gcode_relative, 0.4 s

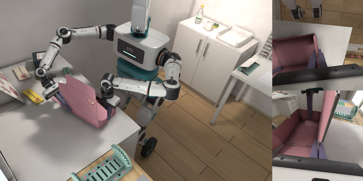R 561 -81 30, -8 82 -57, 100 9 -1, 3. L 470 122 46, 0 0 -100, -8 100 0, 9. Base. Camera 1056 665 973, -63 -40 -67, -61 79 10

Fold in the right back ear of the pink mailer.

T1 G91 G1 X0.0 Y0.0 Z0.0 A0.0 B0.0 C0.0 S0.0
T2 G91 G1 X0.5 Y-0.9 Z-7.2 A0.0 B0.4 C0.0 S6.1
